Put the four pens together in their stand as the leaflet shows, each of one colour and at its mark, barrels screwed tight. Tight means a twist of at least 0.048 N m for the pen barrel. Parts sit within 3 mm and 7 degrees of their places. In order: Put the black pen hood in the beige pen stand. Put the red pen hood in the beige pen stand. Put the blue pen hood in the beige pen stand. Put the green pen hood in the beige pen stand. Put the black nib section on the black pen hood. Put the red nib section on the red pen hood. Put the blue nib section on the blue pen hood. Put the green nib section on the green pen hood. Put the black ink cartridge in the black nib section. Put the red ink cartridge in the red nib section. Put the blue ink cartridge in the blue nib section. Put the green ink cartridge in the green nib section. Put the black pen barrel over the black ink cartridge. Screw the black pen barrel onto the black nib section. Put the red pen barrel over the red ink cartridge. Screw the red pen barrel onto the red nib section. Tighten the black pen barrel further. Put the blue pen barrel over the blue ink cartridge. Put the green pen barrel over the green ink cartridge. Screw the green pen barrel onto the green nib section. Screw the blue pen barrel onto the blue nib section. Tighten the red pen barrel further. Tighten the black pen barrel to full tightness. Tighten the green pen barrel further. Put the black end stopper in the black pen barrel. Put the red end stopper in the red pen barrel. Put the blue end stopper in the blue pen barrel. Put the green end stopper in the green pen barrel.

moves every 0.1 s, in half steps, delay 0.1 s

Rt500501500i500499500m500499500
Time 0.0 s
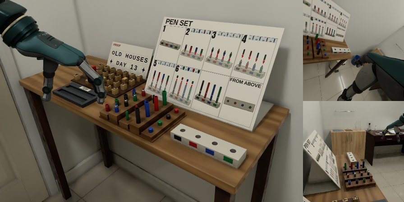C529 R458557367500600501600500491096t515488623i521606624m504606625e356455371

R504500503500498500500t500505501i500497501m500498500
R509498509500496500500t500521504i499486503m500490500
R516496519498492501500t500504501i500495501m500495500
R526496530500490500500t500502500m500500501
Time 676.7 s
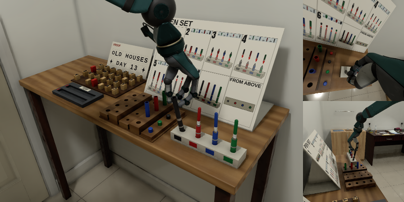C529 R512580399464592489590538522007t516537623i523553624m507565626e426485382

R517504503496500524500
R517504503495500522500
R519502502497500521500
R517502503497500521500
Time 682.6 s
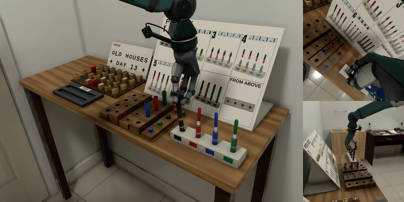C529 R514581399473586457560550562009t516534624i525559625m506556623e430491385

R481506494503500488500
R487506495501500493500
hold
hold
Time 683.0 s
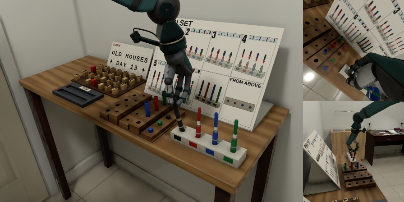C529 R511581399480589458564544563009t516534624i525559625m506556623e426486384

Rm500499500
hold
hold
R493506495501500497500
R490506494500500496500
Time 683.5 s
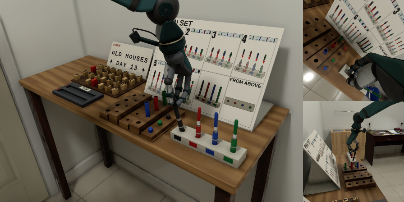C529 R511581399480589458564544563008t515534623i525559625m506556623e426486384

R490506494501500497500
hold
hold
hold
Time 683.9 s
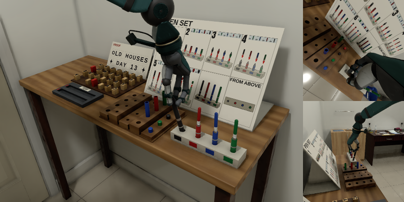C529 R511581399484590459565541564008t515534623i525559625m506556624e424484384

Ri497489496
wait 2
R494506496500502500500
R491506495501502497500
R491506495
hold
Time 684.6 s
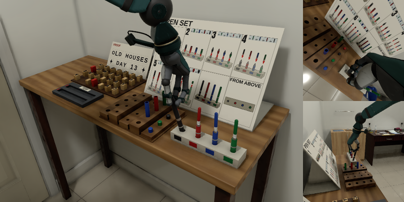C529 R510581399485590459566540563008t515535623i525559625m506556623e424483383

hold
hold
hold
R493506495500500500500t502513496i497488496m500499501
R491506495499500498500
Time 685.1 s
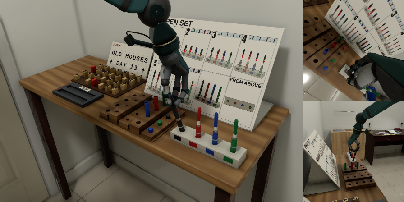C529 R510581399486590460567539563008t515535623i525559625m506556624e423483383

hold
hold
R496508495499500503500i496487495
hold
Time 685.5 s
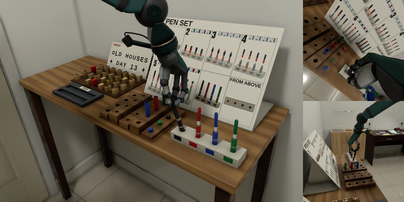C529 R510581399487591460567538564007t515536623i525560626m505557625e422482383

hold
R491508495
Rt503509496i497487495m501497499
hold
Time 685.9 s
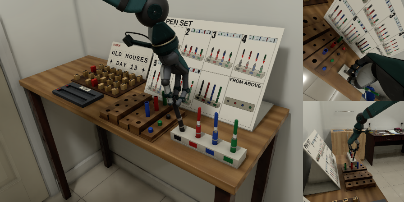C529 R510581399488591460568537564006t515538623i524561626m505558625e422482383

Rt502509497i498489497m501494497
R488510495500502504500
R488508495503514505500
R490508494507526505500
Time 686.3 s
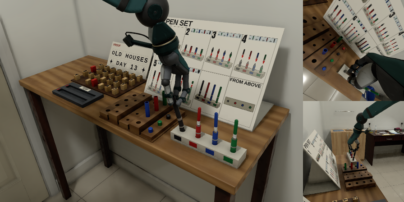C529 R511581399487591461569537563006t515538622i525561626m505558625e422482383

R490510494510534506500t502510497i497488496m501492497
R490510494510536506500
R490510494510536506500
R490510494510536506500
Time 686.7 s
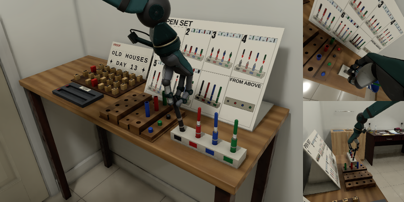C529 R511581398478593471581534548006t514539622i525561626m505559625e423482382

R488510495510536506500
R488510495510536506500
R489510492510536506500
R489510492512536505500
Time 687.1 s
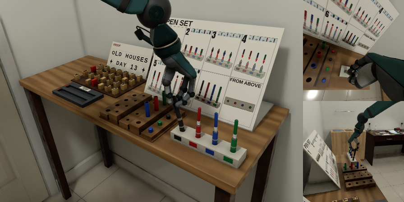C529 R511581398471594485590533529005t514540622i526561626m505559625e423482381

R488510495511538504500
R488510495512538505500
R490510494510536506500
R490510494510536506500
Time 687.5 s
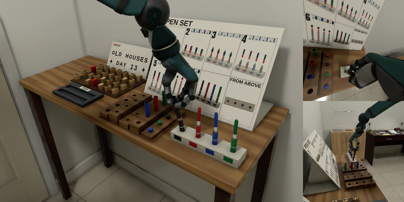C529 R510581398468595501594532507004t514541622i526561626m506559625e422481380

R490510494512536505500t503508497i496487496m500491497
R490508494509534505500
R490508494507526505500
R490508494504518505500
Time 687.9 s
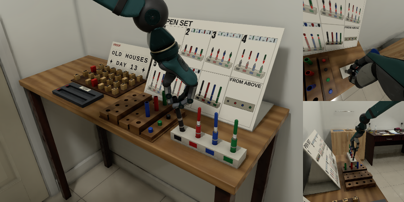C529 R510581398468594515593534487000t514543621i526560626m505556624e422481380

R492508493504514503500t502506498m500494498
R492506493504514503500i496488496
R492506493504514503500t502506498i496488496
R492506493504514503500t502506498i496488496m500494498
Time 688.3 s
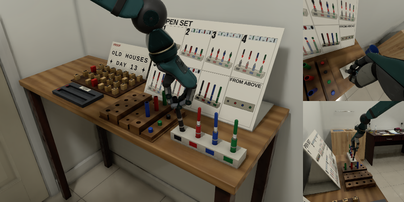C529 R510581398470593521591535479000t515544621i526559626m505554624e422480379

R492506493506522504500i496488496
R491506491509528505500
R491504491508526503500t502506498i496488496
R494504492505518502500m500495498
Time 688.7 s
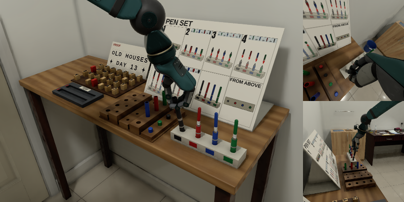C529 R510581398473591530587537467000t515545621i526557626m505552624e421480379

R499498498500500500500
hold
R496500497m500495498
Rt501506498
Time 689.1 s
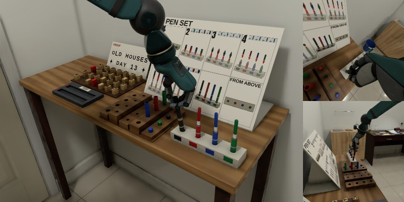C529 R510581399474591531586537465000t516545621i526557626m505552624e421480379

hold
hold
Rt501507497i496488496
hold
Rm500495497
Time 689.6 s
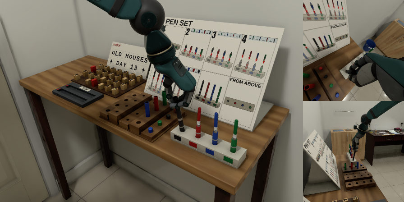C529 R510581399474591531586537465000t515545621i526556626m505552624e421480379

hold
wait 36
R498500496500500504500
R501498497499500512500
R506498499498500519500
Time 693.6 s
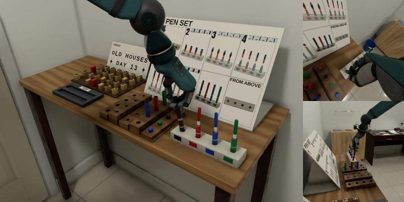C529 R510581399473591531586537465000t515546621i526555626m505552623e421480379

R512498501498500523500
R514498502496500524500
R516500506498500523500t501502500i497493498m501497500
R512500505498500519500
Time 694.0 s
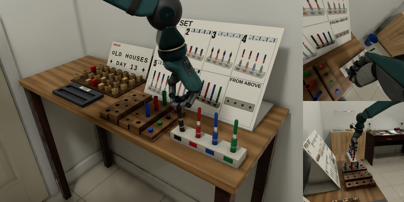C529 R512581399460587529580549465000t515545621i525554625m505551623e427487380

R506500504498500514500t501503499
R503500501t501506498i497491497m500496498
hold
hold
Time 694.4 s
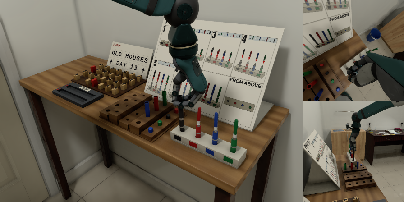C529 R513581399451583528575556464000t515543622i525554626m506551624e432493380

hold
Rt501503499i497494498m500499499
Rt500493501i499504500m501509501
Rt500481502i500518501m501518501
Rt500478502i500517500m501521502
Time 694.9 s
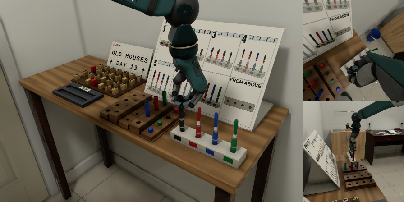C529 R513581400451583528575556464002t515539623i526558626m505554624e432493380

Ri498517499m501520501
R500508500499500503500i497512498m501518501
R501506502i497508498m502513501
Ri497505498
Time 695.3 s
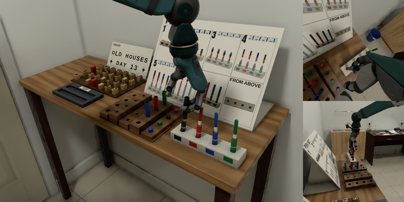C529 R513580400451583528574556464039t515520625i525575625m505574624e432493380

hold
Ri496502500
R506504499500502504500i496501501m503506502
R517504498498502510500i496500501
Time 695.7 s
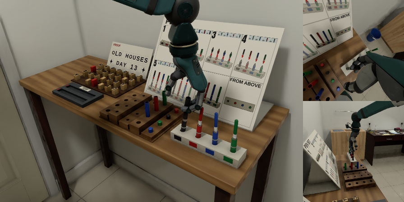C529 R514580400450582528574557464043t515519625i525578624m505577624e433494381

R521504497498500510500i496499501m503505502
Ri496499501m504505502
Ri496500501
R505502497500502500500
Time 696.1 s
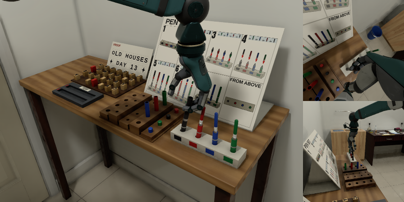C529 R515580400447580528571560464040t515519625i525575625m505573625e436499381

hold
Ri495502501m505509502
hold
Ri495503500
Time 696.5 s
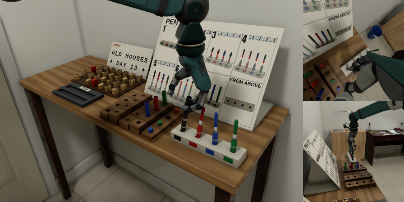C529 R515580400446580528571560463038t515519625i525573626m505572625e436499381

Rm506511501
R506502495
R505502496i494504500m507512501
R501502497500500500500
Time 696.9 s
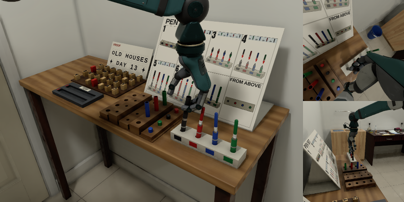C529 R515580400446580528571560463038t515519625i525573626m505572625e436499381

R498502501m507512501
R495502503500498500500m508511501
R492504502i493502499
R490506503
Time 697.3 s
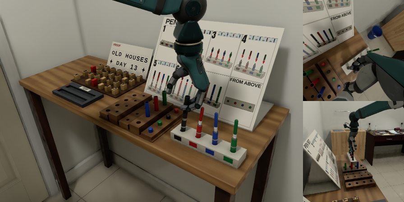C529 R514579401446580527571560464043t515519625i525578626m506576626e435498381

R491506504500500500500i493498499m507507500
R494506505i493497499
Ri492495499m507505500
Ri492494499m507504501
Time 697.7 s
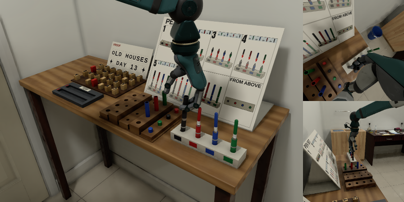C529 R512579401447580527572560464044t515519625i525579625m506578625e434496382

Ri492493499m507504501
Rm507503501
R499506498i492492499
Ri492492499m507503501
